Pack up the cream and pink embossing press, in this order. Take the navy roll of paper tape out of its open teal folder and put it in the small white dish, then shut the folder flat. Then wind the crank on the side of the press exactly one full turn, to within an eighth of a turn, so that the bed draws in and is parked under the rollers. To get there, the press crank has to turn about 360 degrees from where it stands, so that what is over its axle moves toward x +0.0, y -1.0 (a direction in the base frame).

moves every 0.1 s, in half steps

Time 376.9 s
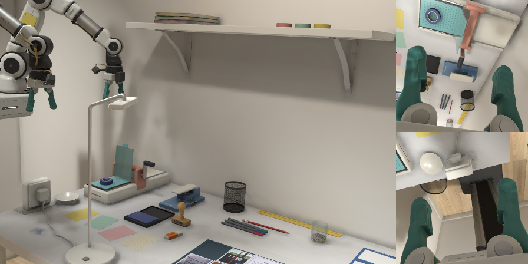C511 R377560606500600500441500419072e308471609 L420560687500600500559500581072e352467683

R496498499 L496498499
R496504499 L496504499
R498518500e502518500 L496516499e502518500
R498532500e500536500 L498530500e500536500
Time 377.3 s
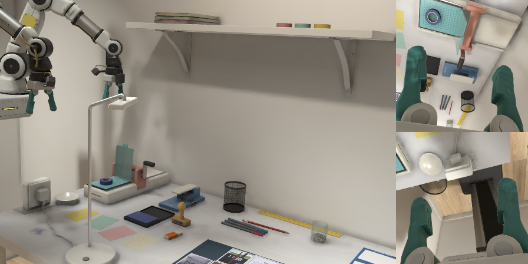C511 R377562606500600500441500419072e308472609 L420561687500600500559500581072e353468683

R498538500e498544500 L498538500e498544500
R496528499e498534500 L498528500e498534500
hold
R496502499
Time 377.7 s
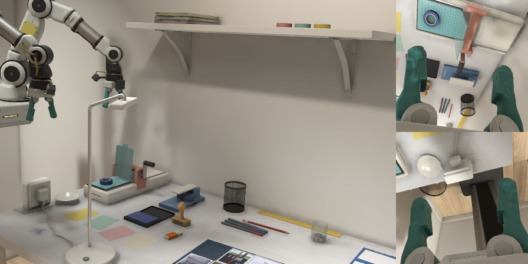C511 R377568606500600500441500419072e307478609 L420567687500600500559500581072e352475683

hold
hold
L498500500
hold
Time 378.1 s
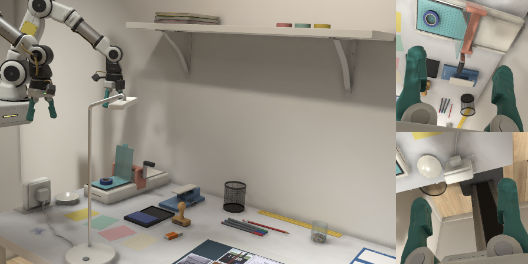C511 R377568606500600500441500419072e308478609 L420567687500600500559500581072e352475683

L495508495500494500500
L494524489500484500500
L495550476500468500500
L497574467500454498500
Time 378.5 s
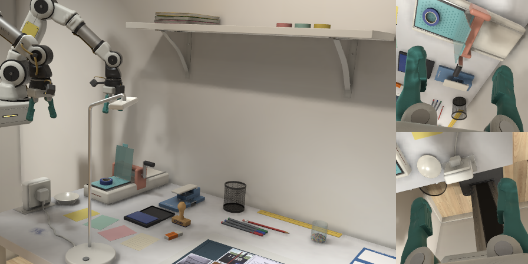C511 R377568606500600500441500419072e308478609 L420572685499600500550500587072e355476682

L496588460500444498500
L494592458500440498500
L492592458500440500500
L493594456498440498500
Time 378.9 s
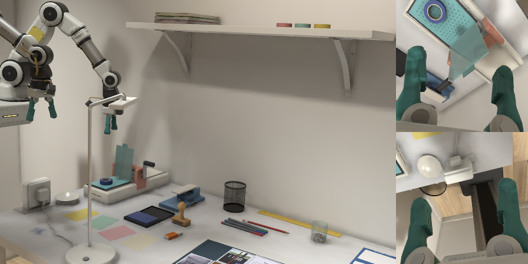C511 R377568606500600500441500419072e308478609 L419591677499600500513500599072e365482677

L492594458498440498500
L494594458500440498500
L495592456500440498500
L495592456500442498500
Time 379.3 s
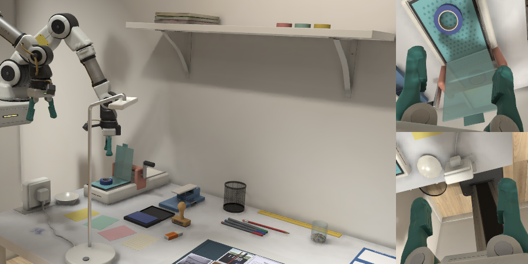C511 R377568606500600500441500419072e308478609 L419612668500600501467499594072e376492669

L494582462498448498500
L496564471498458498500
L495540483498472498500
L498516491
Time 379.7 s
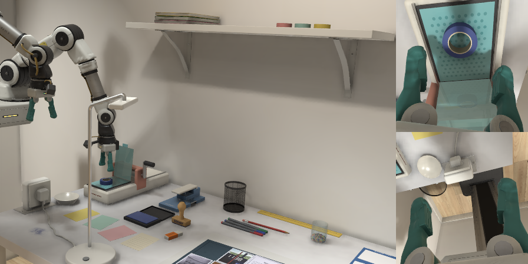C511 R377568606500600500441500419072e307478609 L418624663500600500445500583072e382502663

L498502498
hold
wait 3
L496496499
hold
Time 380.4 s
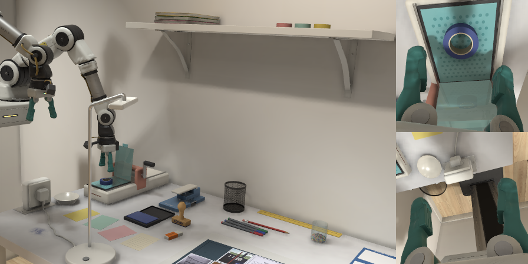C511 R377568606500600500441500419072e308478609 L418624663500600500444500583072e382502663

L496496497
hold
hold
hold
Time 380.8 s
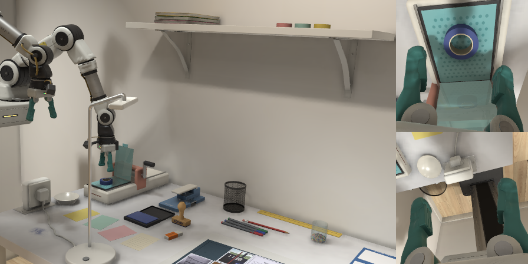C511 R377568606500600500441500419072e308478609 L418624662500600500444500583072e382502663

L498508502500500500494
L496520501
L496536499
L498544500
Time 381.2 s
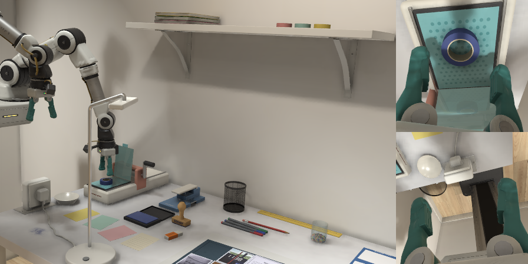C511 R377568606500600500441500419072e308478609 L418628663500600500444500583066e384505663

L498542500
L498534502
L496522499
L496512499
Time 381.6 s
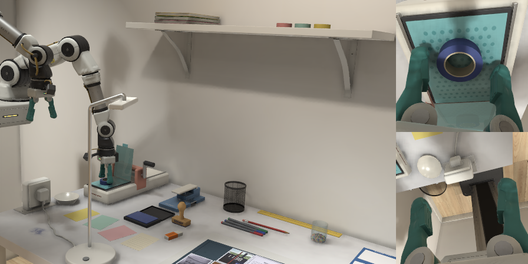C511 R377568606500600500441500419072e308478609 L418636663500600500444500583066e387511663

hold
hold
L498498500
L498498500500500500475
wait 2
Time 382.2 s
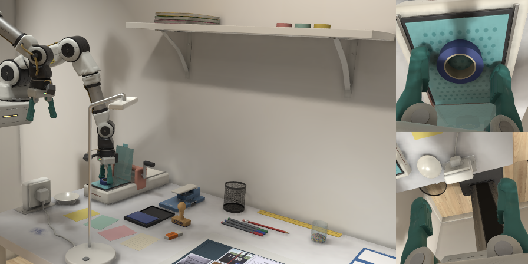C511 R377568606500600500441500419072e308478609 L418636663500600500444500583062e387512663

hold
hold
hold
hold
L498498500500500500494
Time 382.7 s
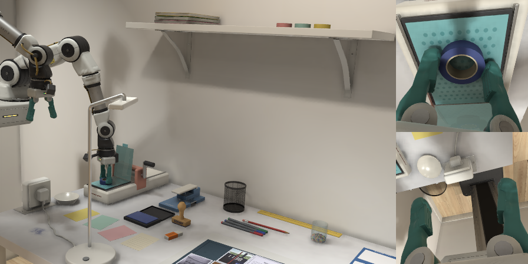C511 R377568606500600500441500419072e308478609 L418636663500600500444500583045e387512663

hold
hold
L498480500500492500500
L496464499500484500500
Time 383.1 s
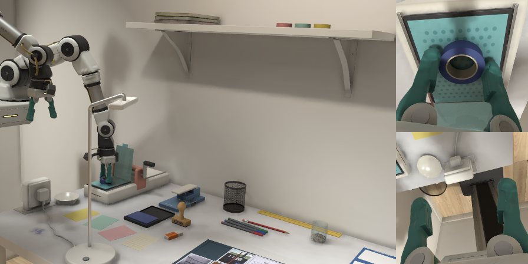C511 R377568606500600500441500419072e308478609 L418634663500600500441500581045e387511663

L485452495500472500500
L472456488502464500500
L457472479502460500500
L446488473500458500500
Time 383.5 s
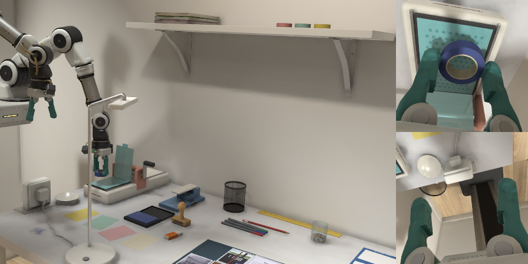C511 R377568606500600500441500419072e308478609 L413627660500600500426500567045e382504660

L439498469500458500500
L437500469500458500500
L437500469500458500500
L437500469500458500500
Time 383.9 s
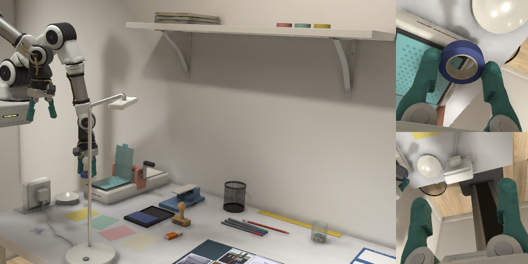C511 R377568606500600500441500419072e308478609 L400628653501600500408500540045e377501655

L439500469500458500500
L439502469500458500500
L444510472500458500500
L452522476500458500500
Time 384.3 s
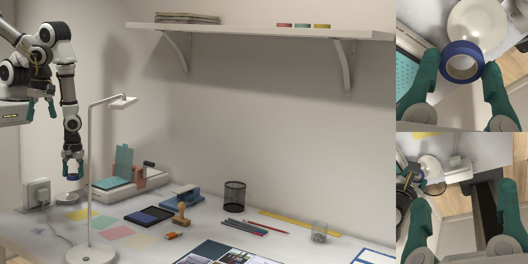C511 R377568606500600500441500419072e308478609 L389629648500600501401500512045e374500650

L463538482500458500500
L474552488500460500500
L485548493498470500500
L491534496498480500500
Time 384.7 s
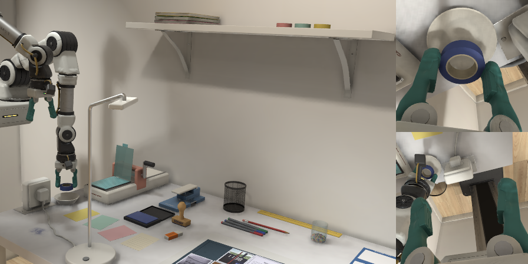C511 R377568606500600500441500419072e308478609 L385639645500600501401500487045e380508651

L496514499498490500500
hold
L498498500
L498498500500500500500
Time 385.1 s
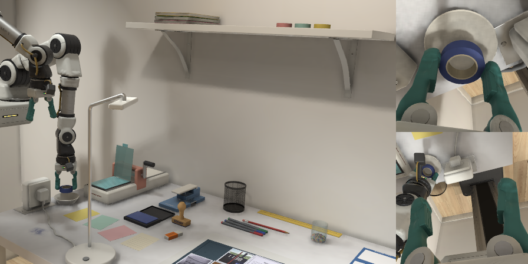C511 R377568606500600500441500419072e308478609 L385640645500600500401500484045e382510653

hold
hold
L498508500
L498518500
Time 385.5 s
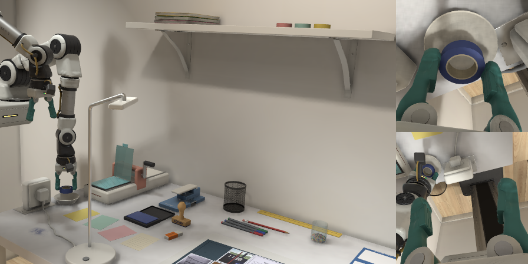C511 R377568606500600500441500419072e308478609 L385641645500600500401500484045e382510652

L498530502
L498532502
L498530500
L498524500
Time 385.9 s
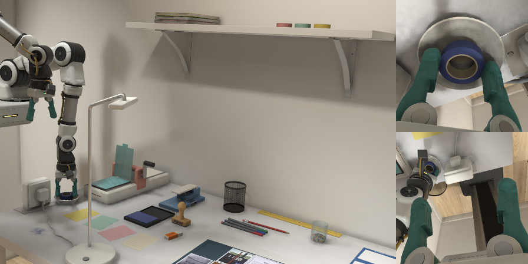C511 R377568606500600500441500419072e308478609 L385647645500600500401500484045e386517654

L498514500
L498506502500500500510
L500500500500500498507
hold
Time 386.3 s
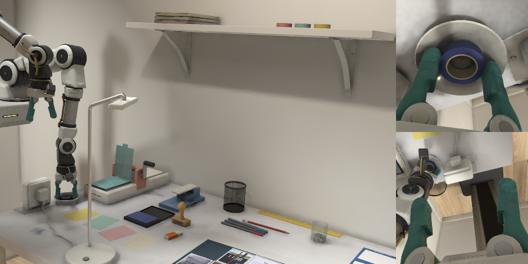C511 R377568606500600500441500419072e308478609 L385649646500600500401500484045e387519654

hold
hold
hold
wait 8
L498484502
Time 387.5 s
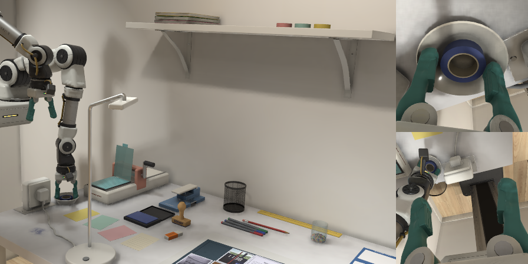C511 R377568606500600500441500419072e308478609 L385649645500600500401501484050e387519654

L498464502500500500509
L502434502500498500500
L507412507498494498500
L523400519497484495500
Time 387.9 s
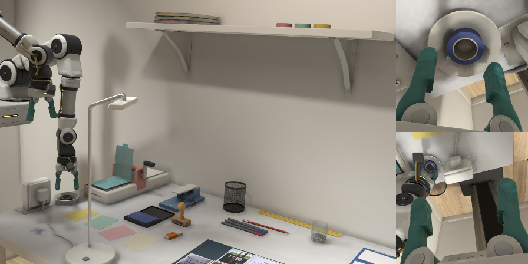C511 R377568606500600500441500419072e308478609 L386638646501600500401501483052e381508654

L538402534496474491500
L552406544494466489500
L557410549492462488500
L559412551492462488500
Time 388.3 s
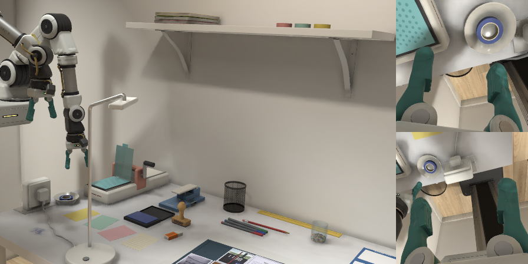C511 R377568606500600500441500419072e308478609 L395619654508600496407506463059e371491659

L559410551493462486474
L561410551493460486500
L563416552493460486500
L571428560494462489500
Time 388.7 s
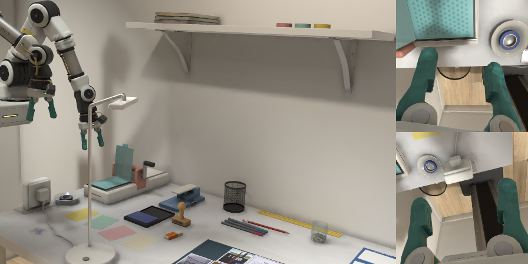C511 R377568606500600500441500419072e308478609 L407602664518598494421511440040e360482661

L578446565494464489500
L583470570494468489500
L580488568496474489500
L560498553498480491500
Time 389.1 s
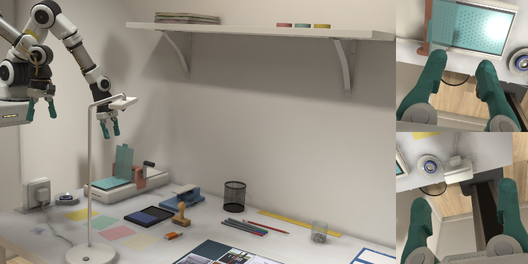C511 R377568606500600500441500419072e308478609 L423595677526596495437513424033e364483664

L539498537499486494500
L519498518
hold
hold
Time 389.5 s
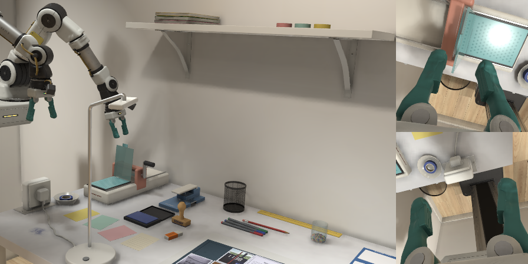C511 R377568606500600500441500419072e308478609 L429595682529596496442514420033e367485665

L498498500
hold
L500506500498500500500
L504522499
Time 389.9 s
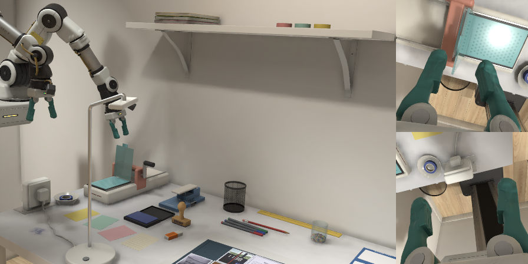C511 R377568606500600500441500419072e308478609 L429596682529596496442514420033e367485665

L509538496500500500500
L512550492
L502544482505500495500
L483526466510500490500
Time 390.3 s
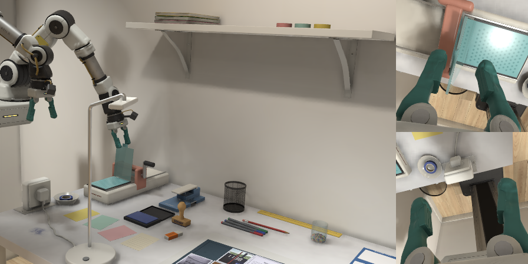C511 R377568606500600500441500419072e308478609 L431605679530595498442516420033e374491666

L462516449517500487500
L451516441521500486500
L449526438521500486500
L457532440520500484500
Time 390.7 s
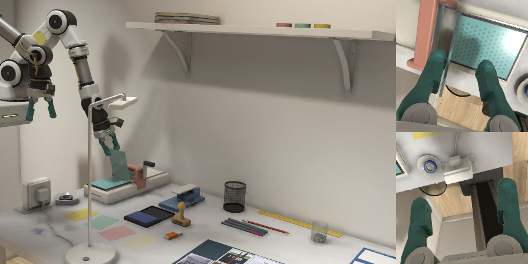C511 R377568606500600500441500419072e308478609 L422610668539591511445532423033e374489672

L463542443517502485500
L465548450515502487500
L468552459515500489500
L472552466515500489500
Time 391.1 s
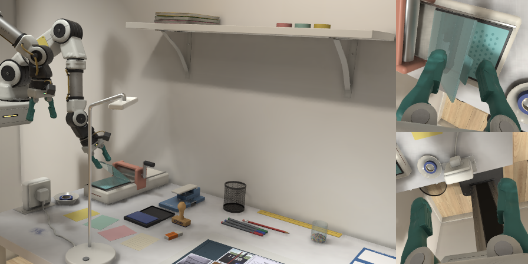C511 R377568606500600500441500419072e308478609 L417618660546587519447544427033e380498667

L479550475512500490500
L483544482510500492500
L487540485509500494500
L487536485509500494500
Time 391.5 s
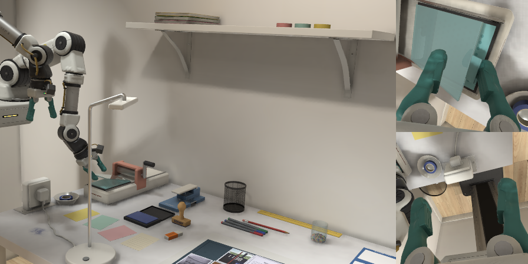C511 R377568606500600500441500419072e308478609 L414629655551582527450553432033e384509659

L485526485507500493500
L485512485
L489502485
L491498492
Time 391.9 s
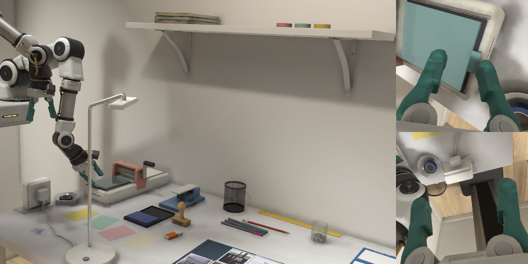C511 R377568606500600500441500419072e308478609 L412632652553580529452556433033e385513655

hold
hold
hold
L502484498500500502500
L507468495499498504492
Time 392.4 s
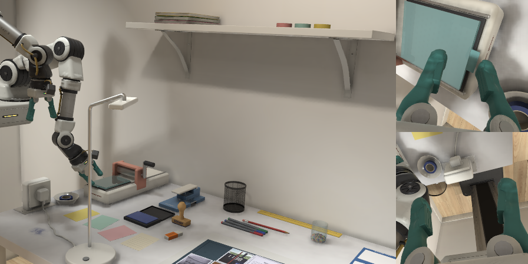C511 R377568606500600500441500419072e308478609 L412631652552580528451556433033e384513655

L521448496501496506500
L539438500502496511500
L565446511501494513500
L585460526501492515500
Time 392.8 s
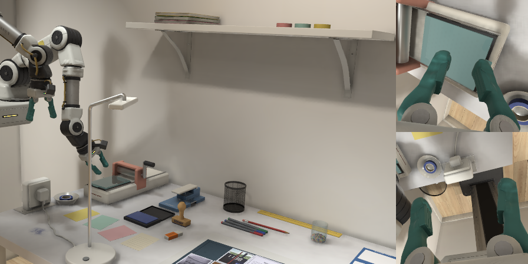C511 R377568606500600500441500419072e308478609 L419621652546583530450553432025e382503659

L597468534501492515500
L601470535501494515500
L599470535501494515500
L595470534501494515500
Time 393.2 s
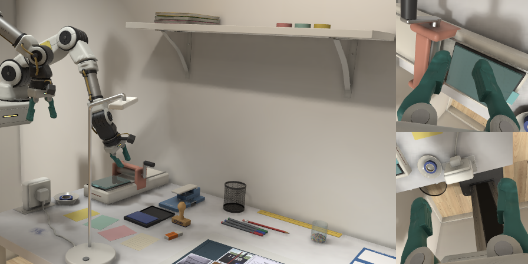C511 R377568606500600500441500419072e308478609 L437616658537587533448549430025e385505669

L589472533501494513500
L580476529500496510500
L563480523500496508500
L540486514501498506500
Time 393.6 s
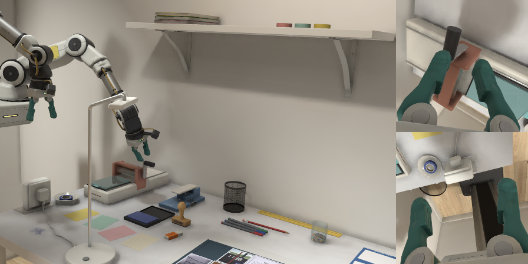C511 R377568606500600500441500419072e307478609 L454611664528590535447544427025e390512676

L519492506
hold
hold
L496496499
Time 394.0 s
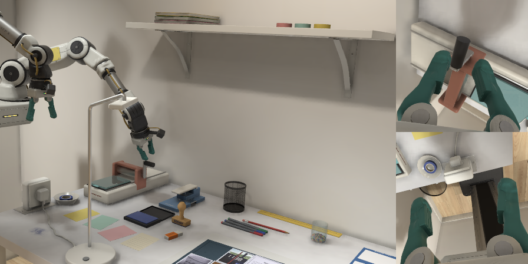C511 R377568606500600500441500419072e307478609 L458610666525590535447543427025e391514677

hold
L499506504
L502520509
L507534514
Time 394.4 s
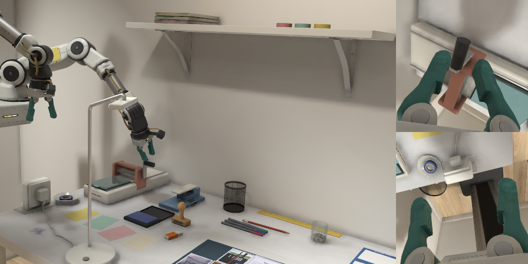C511 R377568606500600500441500419072e307478609 L458611666526590535447543427025e391515677

L511542517
L510544519
L509538516500500498500
L501524506
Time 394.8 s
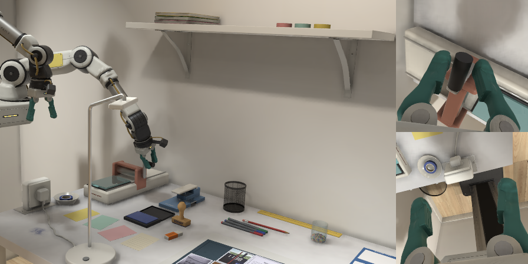C511 R377568606500600500441500419072e307478609 L461620670525590535447543427025e393523677

L489510492
L480500478
L474500468
L473504464
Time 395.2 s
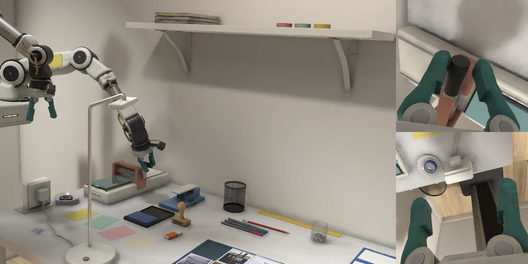C511 R377568606500600500441500419072e307478609 L459622667526590535447544427025e393522675

L471510463
L472516466
L474522468498500502500
L477526473495500503500
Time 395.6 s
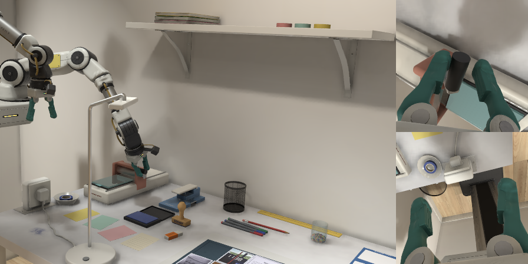C511 R377568606500600500441500419072e307478609 L454625661526590535447544427025e393523671

L482528478495500503500
L485532483495500503500
L489534485495500503500
L491536492495500503500
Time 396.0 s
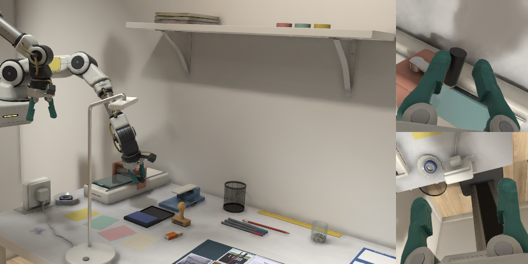C511 R377568606500600500441500419072e307478609 L451632656524592532446540426025e393528670

L496538499493500505500
L503538507493500505500
L506534511491500506500
L509530516493500505500
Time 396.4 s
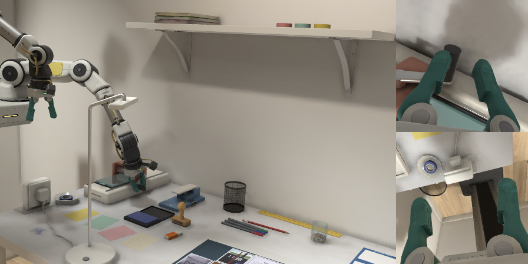C511 R377568606500600500441500419072e307478609 L452640657520594528445534424025e394535672

L512526521493500503500
L514518523
L519508528
L520502531502500498500
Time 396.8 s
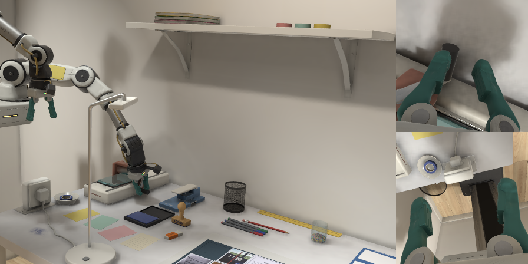C511 R377568606500600500441500419072e307478609 L455644662519595525444531423025e395541675

L520502533
L519502528505500497500
L517504526505500495500
L519502528507500493500
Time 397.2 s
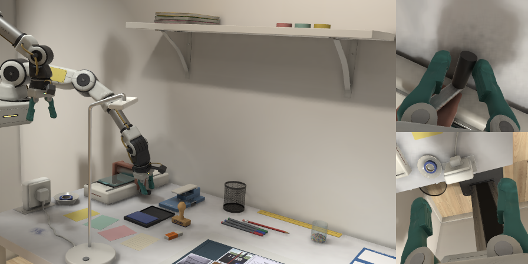C511 R377568606500600500441500419072e307478609 L459645667519594527445533424025e395544677

L519500528510500492500
L519498528509500494500
L518496530507500493500
L521492535507500493500
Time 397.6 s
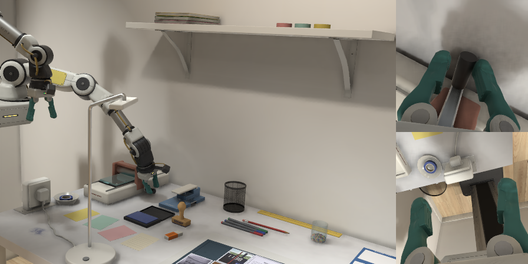C511 R377568606500600500441500419072e307478609 L464646673524591533446541426025e394548677

L525488538507500493500
L527488538510500492500
L526492540515500489500
L525494538522500484489
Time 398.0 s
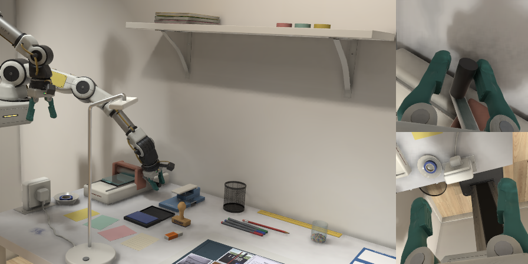C511 R377568606500600500441500419072e307478609 L468644680527588538448547428025e394551677

L522490533527500479500
L516482524526500481500
L509472514519502486500
L502464509512500490500
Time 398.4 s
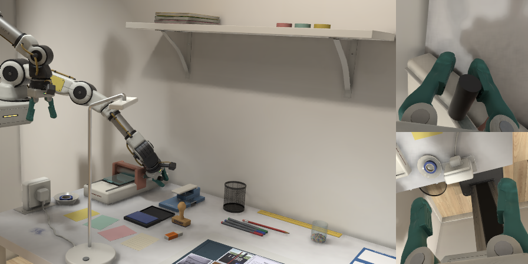C511 R377568606500600500441500419072e307478609 L473642686538577552455564438014e393553674

L497458504507500493500
L495456497
L491458492
L490462490e504462493
